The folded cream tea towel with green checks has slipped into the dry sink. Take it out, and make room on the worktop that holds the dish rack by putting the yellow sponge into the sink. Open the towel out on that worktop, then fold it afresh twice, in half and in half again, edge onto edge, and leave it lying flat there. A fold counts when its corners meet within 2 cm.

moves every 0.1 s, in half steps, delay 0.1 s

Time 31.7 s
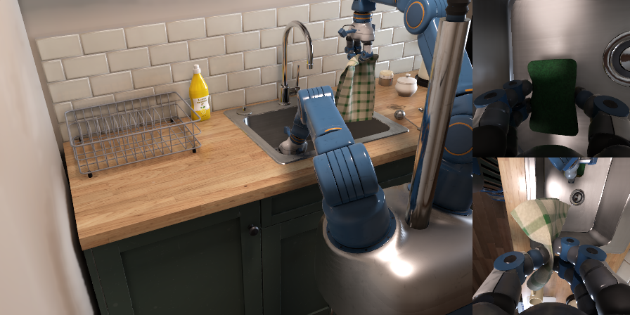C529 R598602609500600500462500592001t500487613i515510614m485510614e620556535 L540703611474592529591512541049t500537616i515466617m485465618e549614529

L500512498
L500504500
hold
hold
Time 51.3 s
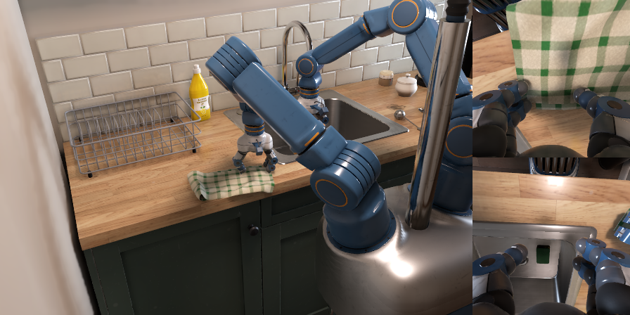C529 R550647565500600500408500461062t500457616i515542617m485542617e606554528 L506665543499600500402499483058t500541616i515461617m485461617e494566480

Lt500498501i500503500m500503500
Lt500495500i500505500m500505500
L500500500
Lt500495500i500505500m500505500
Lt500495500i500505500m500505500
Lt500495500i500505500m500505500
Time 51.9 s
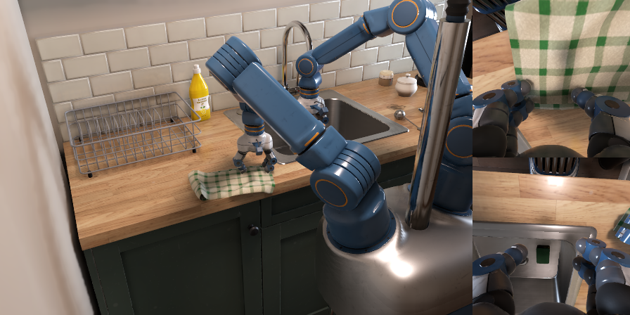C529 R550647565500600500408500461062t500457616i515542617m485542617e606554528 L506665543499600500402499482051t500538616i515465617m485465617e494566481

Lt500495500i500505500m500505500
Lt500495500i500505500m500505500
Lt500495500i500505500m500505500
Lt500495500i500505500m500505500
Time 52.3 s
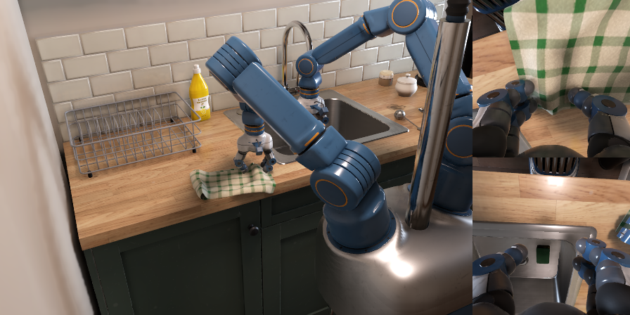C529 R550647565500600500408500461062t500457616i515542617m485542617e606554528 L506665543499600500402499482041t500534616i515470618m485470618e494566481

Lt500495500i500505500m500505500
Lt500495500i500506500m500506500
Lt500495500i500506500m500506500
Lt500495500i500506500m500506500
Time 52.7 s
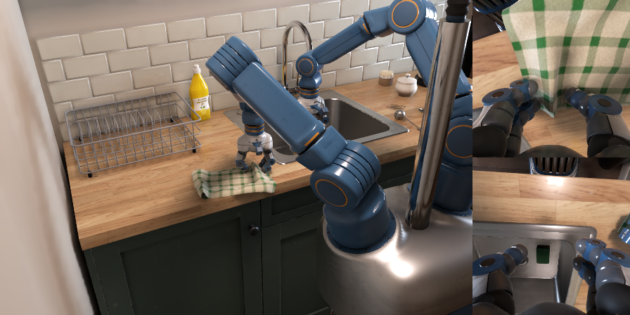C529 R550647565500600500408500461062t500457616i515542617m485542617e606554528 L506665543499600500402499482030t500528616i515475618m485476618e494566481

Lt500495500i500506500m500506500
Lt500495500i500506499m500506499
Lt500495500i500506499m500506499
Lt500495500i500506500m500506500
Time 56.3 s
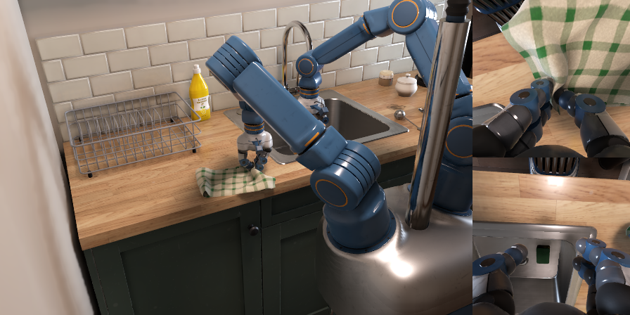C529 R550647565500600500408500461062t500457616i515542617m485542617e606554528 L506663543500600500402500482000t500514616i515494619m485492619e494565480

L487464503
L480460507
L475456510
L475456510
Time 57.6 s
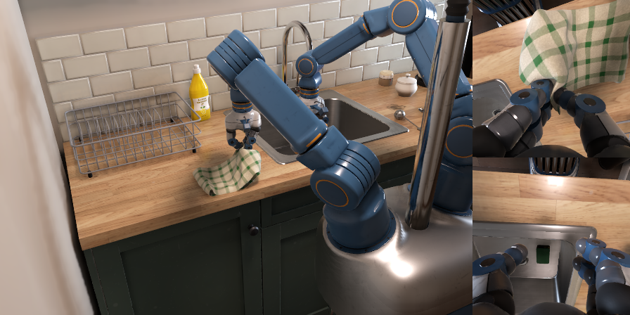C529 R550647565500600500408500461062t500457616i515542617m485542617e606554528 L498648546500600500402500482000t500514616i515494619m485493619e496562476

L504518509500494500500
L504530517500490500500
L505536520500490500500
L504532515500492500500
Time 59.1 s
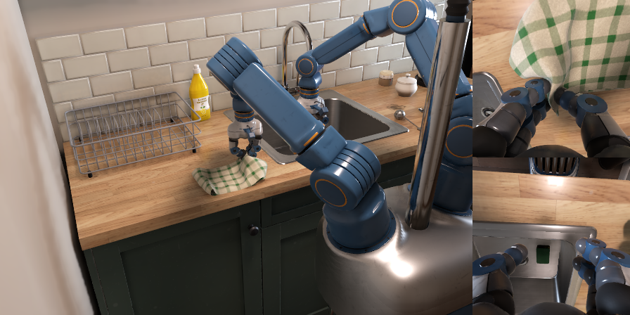C529 R550647565500600500408500461062t500457616i515542617m485542617e606554528 L499657551500600500404500473007t500517615i515488618m485487618e495567482

Lt500503501i500494500m500495500
Lt500501500i500498500
Lm500500501
Lm500501500
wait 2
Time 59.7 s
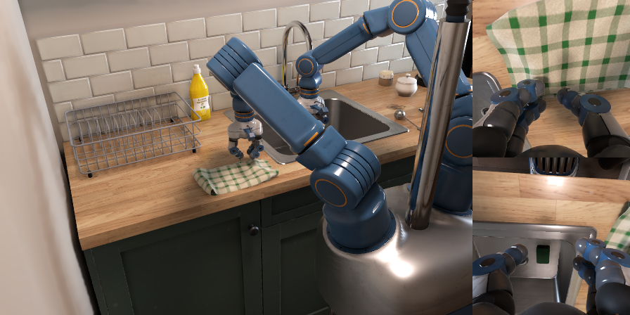C529 R550647565500600500408500461062t500457616i515542617m485542617e606554528 L499657551500600500404500473014t500519616i515483617m485483617e495567482

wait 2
L500498500500456500500t500506500i500494500m500494500
L500498500500412500500t500511500i500489500m500489500e509492504
L500500498500400500500t500516500i500485500m500485500
L500500498500400500500t500517500i500483500m500484500
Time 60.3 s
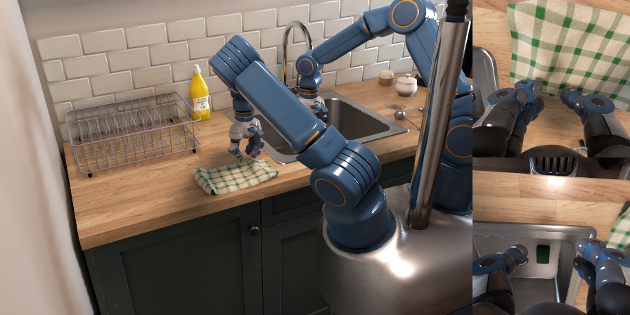C529 R550647565500600500408500461062t500457616i515542617m485542617e606554528 L499657551500600500424500435025t500525616i515478617m485478617e496566483

L500498500500398500500i500486500m500486500
L500498500500398500500
L500500500500400500500
L500500498500400500500
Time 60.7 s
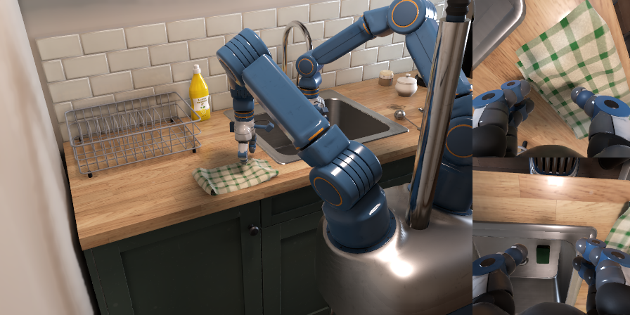C529 R550647565500600500408500461062t500457616i515542617m485542617e606554528 L499657551500600500501500400054t500539616i515463617m485463617e501562485

L500498498500398500500
L500498498500398500500
L500498500500400500500
L500500500500400500500
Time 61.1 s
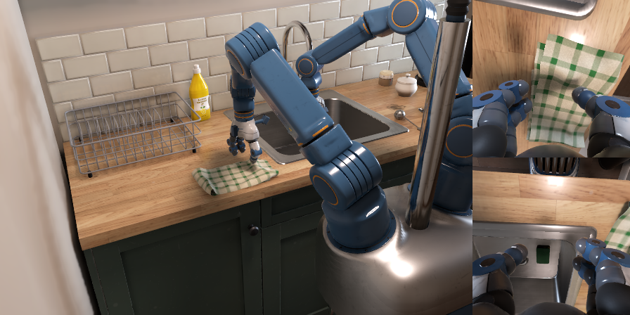C529 R550647565500600500408500461062t500457616i515542617m485542617e606554528 L499657551500600500565499424055t500539616i515462617m485462617e505560486

L500500500500398502500e517492506
L500498498500398502500
L500500498500400500500
L504500501502406500500
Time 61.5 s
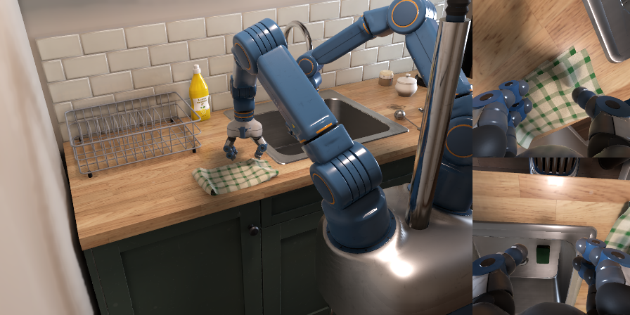C529 R550647565500600500408500461062t500457616i515542617m485542617e606554528 L499657551500600500600500502055t500540616i515462617m485462617e510558489

L512506503501442502500
L521512505499482504500
L531516508499498506500
L535520509498502508500
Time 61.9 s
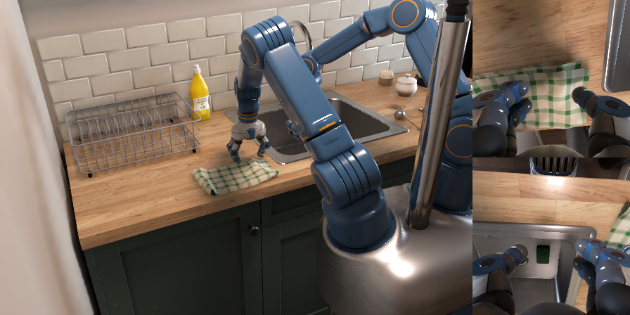C529 R550647565500600500408500461062t500457616i515542617m485542617e606554528 L503659552498600500596502528055t500540616i515462617m485462617e514558491

L525520506
L512518503500500502500
L502516499
L500512498
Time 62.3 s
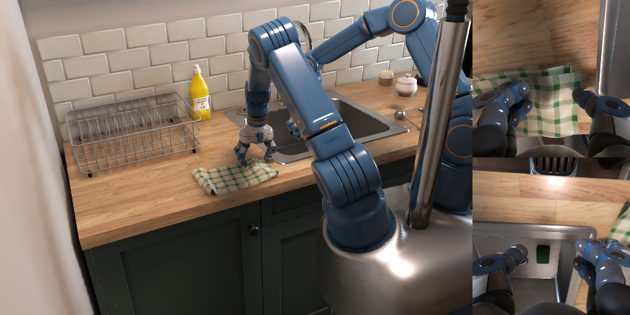C529 R550647565500600500408500461062t500457616i515542617m485542617e606554528 L507663553495600499596505527055t500540616i515462617m485462617e517559495

L500506500
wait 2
Lt500497500i500502500m500503500
Lt500495500i500505500m500505500
hold
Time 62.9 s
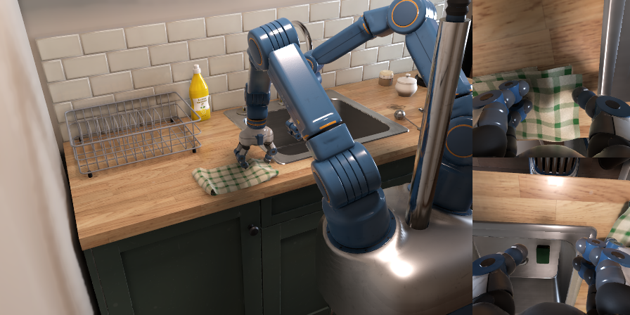C529 R550647565500600500408500461062t500457616i515542617m485542617e606554528 L507665553495600499596505527055t500539616i515462617m485462617e517559496

Lt500495500m500505500
Lt500495500i500504500m500505500
Lt500495500i500504500m500505500
Lt500495500i500504500m500505500
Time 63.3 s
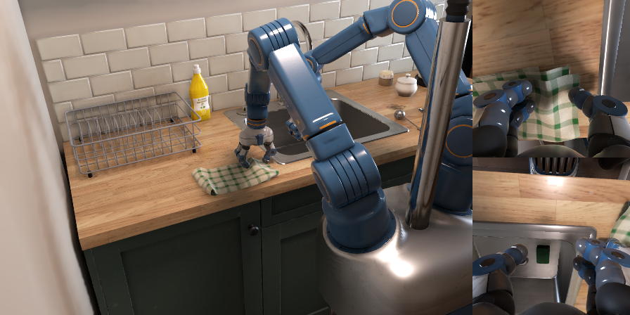C529 R550647565500600500408500461062t500457616i515542617m485542617e606554528 L507665553495600499596505527044t500533616i515467617m485468617e517559496

Lt500495500i500504500m500505500
Lt500495500i500504500m500505500
Lt500495500i500504500m500505500
Lt500495500i500504500m500505500
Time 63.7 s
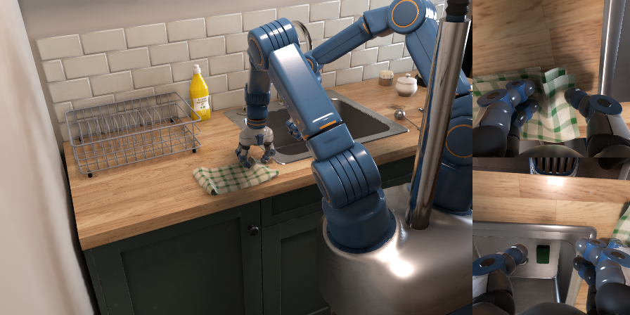C529 R550647565500600500408500461062t500457616i515542617m485542617e606554528 L507665553495600499596505527034t500528616i515470617m485472617e517559496

Lt500495500i500504500m500505500
Lt500495500i500505500m500505500
Lt500495500m500506500
Lt500495500i500505500m500506500
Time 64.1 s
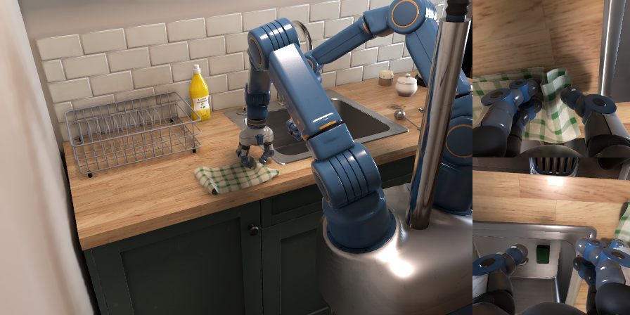C529 R550647565500600500408500461062t500457616i515542617m485542617e606554528 L507665553495600499596505527026t500523616i515474617m485476618e517559496

Lt500495500i500505500m500506499
Lt500495500i500505500m500506499
Lt500495500i500505500m500506499
Lt500495500i500505500m500506500
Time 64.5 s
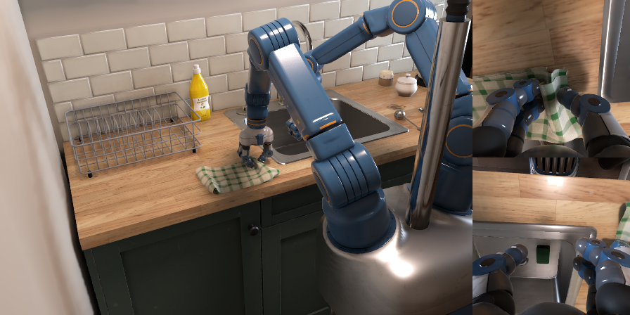C529 R550647565500600500408500461062t500457616i515542617m485542617e606554528 L507665553495600499596505527014t500518616i515479617m485482618e517559496

Lt500495500i500505500m500507502
Lt500494500i500506500m500507502
Lt500499499i500506500m500509500
L500504498i500508502m501503498
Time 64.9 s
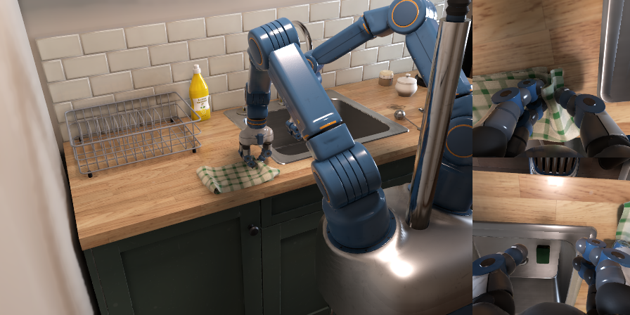C529 R550647565500600500408500461062t500457616i515542617m485542617e606554528 L507664553495600499596505527008t500515618i515484618m484486621e517559496

Li500508501
Lt500499499i500508500
hold
Lt500495498i500502499m501505498
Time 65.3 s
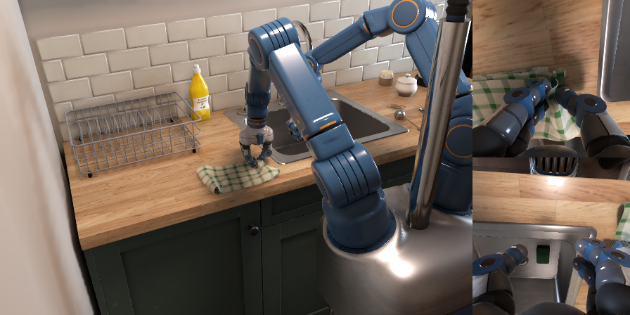C529 R550647565500600500408500461062t500457616i515542617m485542617e606554528 L507664553495600499596505527006t500516617i515490620m484486620e517559496

Lt500490494i500507496m501511496
Lt500484490i500511493m501516493
Lt500483489i500512493m501518492
Lm501516493
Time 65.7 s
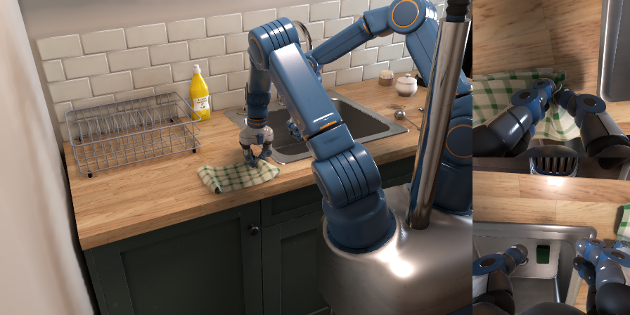C529 R550647565500600500408500461062t500457616i515542617m485542617e606554528 L507664553495600499596505527000t500514616i515495618m484489620e517559496

hold
Lt500484490m501515492
hold
Li500511494
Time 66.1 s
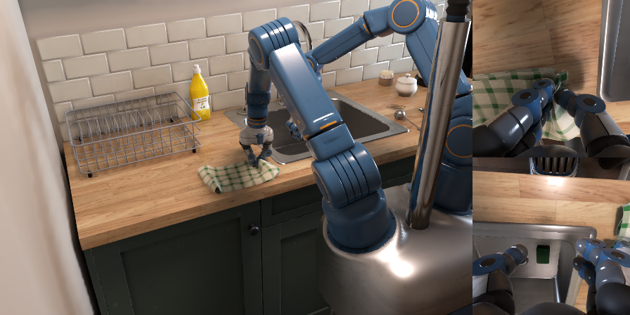C529 R550647565500600500408500461062t500457616i515542617m485542617e606554528 L507664553495600499596505527000t500514616i515495618m484492620e517559496

L500506500499500498500
L500506500499500496500
hold
L500506498
hold
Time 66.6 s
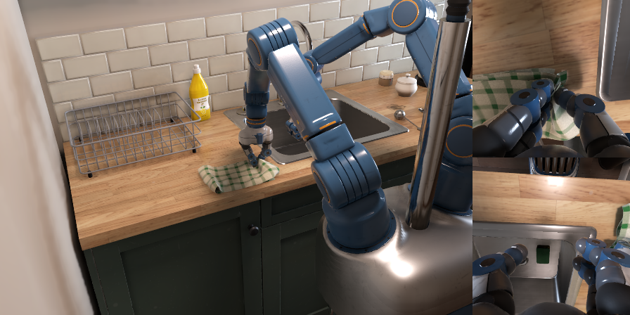C529 R550647565500600500408500461062t500457616i515542617m485542617e606554528 L507664553496600499596504527000t500514616i515494619m484492620e517559495

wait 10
L500500498
L499492498500500500500
L498482500
L496470499500500502500m501514492
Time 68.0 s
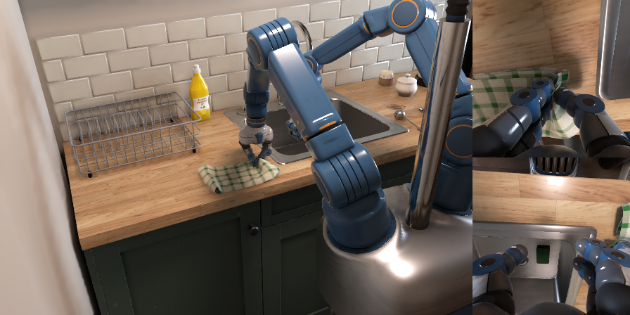C529 R550647566500600500408500461062t500457616i515542617m485542617e606554528 L507663553496600499596504527000t500514616i515494619m484492620e517558494

L491464496
L484460496500500502500
L481456495
L481456495
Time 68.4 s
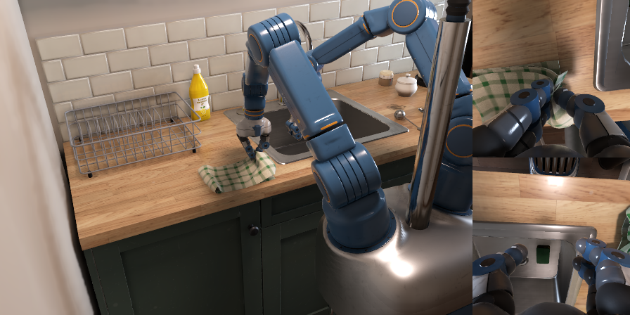C529 R550647565500600500408500461062t500457616i515542617m485542617e606554528 L504654552495600499596505527000t500514616i515494619m484492620e517555490

L484464496
L488474497
L494486499
hold
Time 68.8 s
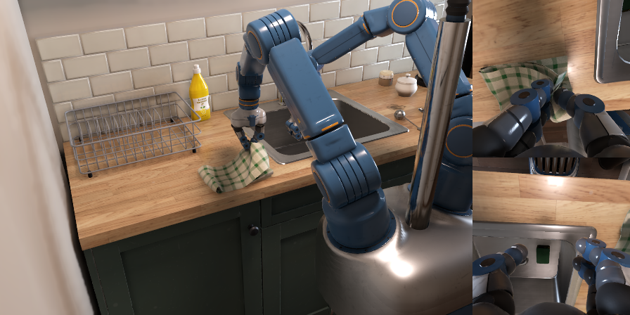C529 R550647565500600500408500461062t500457616i515542617m485542617e606554528 L501647552495600499596505527000t500514616i515494619m484492620e516553487

hold
L500500500
L499500498
L498500491501500496500
L495500480502500492500
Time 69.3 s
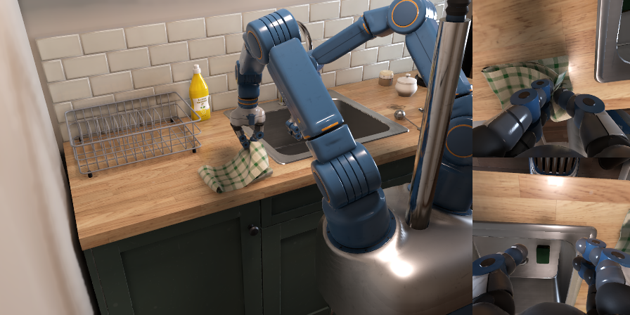C529 R550647565500600500408500461062t500457616i515542617m485542617e606554528 L501647552495600499596505527000t500514616i515494619m484492620e516553487

L490498465505500487500
L487500452507500479500
R497498497 L485500443506500477500
R490500498 L483502442506500477500
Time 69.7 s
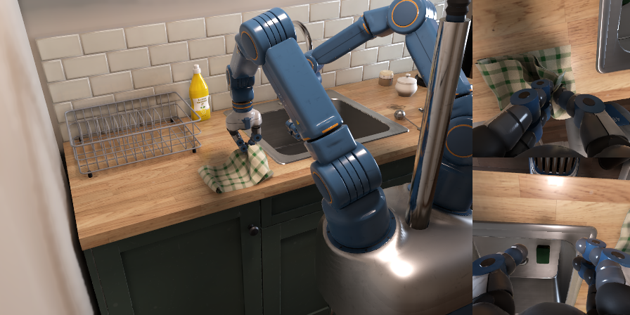C529 R550647565500600500408500461062t500457616i515542617m485542617e606554528 L498647543508600502596492527000t500514616i515494619m484492620e510551477

R472502495 L485506443506500477500
R450504492 L485512443506500477500
R431506489 L487520445506500477500
R421508487 L488524448505500479500
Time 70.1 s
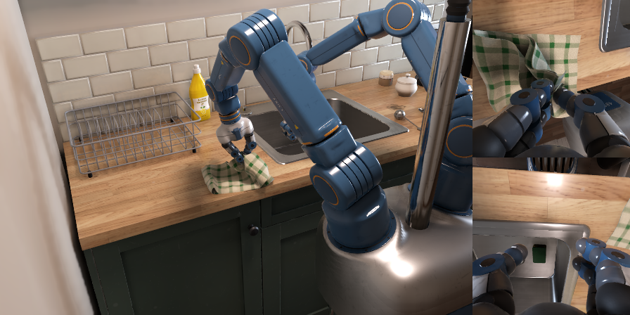C529 R542647564500600500408500461062t500457616i515542617m485542617e599558529 L495649530525597507593474526000t500514616i515494619m484492620e504551468

R417510486 L488524450505500481500
R419510486 L489522452506500483500
R426512484 L493516463503500486500i500512493
R432514483500500502500 L496510476502500492500
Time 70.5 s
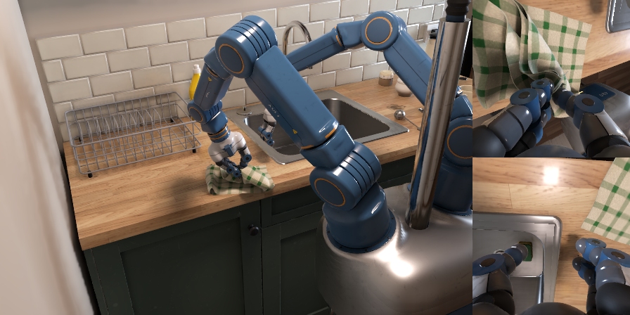C529 R523650561500600500408500462062t500457616i515542617m485542617e585567528 L492655519538592511588460525000t500512615i516494619m483494619e500553464

R438516485499500504500
R440516485499500504500 Lt500483490i499514491m502514491
R442514486499500504500
R446514485
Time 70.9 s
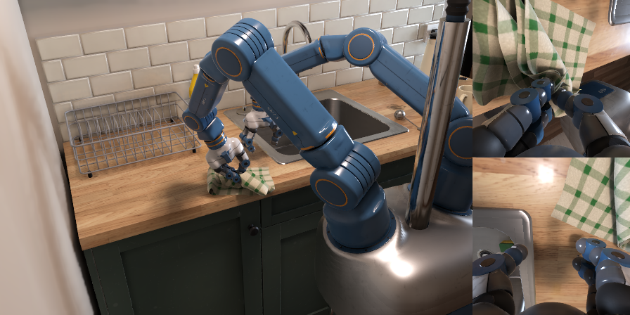C529 R511653558499600499408498462062t500457616i515542617m485542617e578574527 L492656518540591512587458525000t500511615i516494619m483494618e499553463

R460510488 L500500498i498515491
R475506492501500502500
R488502497
Lt500484489i497515490m503514491
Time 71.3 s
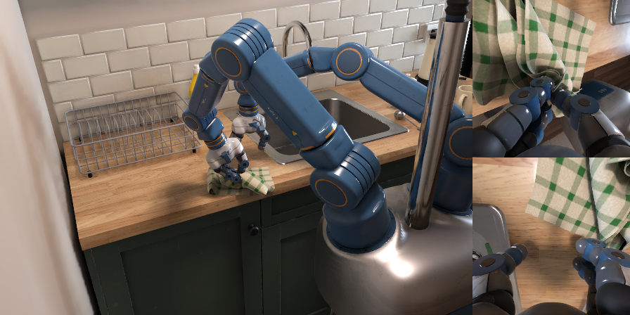C529 R501655556497600499408497462062t500457616i515542617m485542617e571582525 L492656518540591512587458525000t500509615i518494618m481495618e499553463

hold
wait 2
Lm504514491
Lt500485490
L498498500
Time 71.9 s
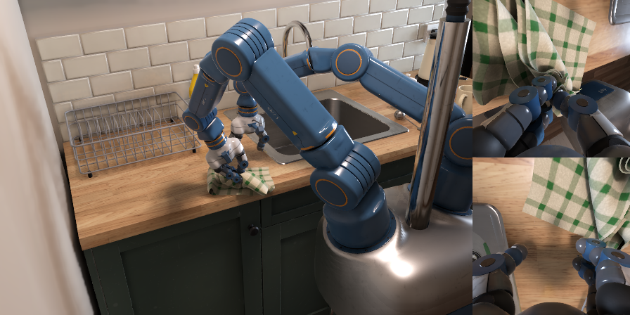C529 R501655556497600499408497462062t500457616i515542617m485542617e571582525 L492656518540591512587458525000t500507615i520498616m481495618e499553463

L493494496
R503502497500502500500 L485490494t500485489
R505504487500508500500 L473484491i495512492
R508508475500516500500 L466480488
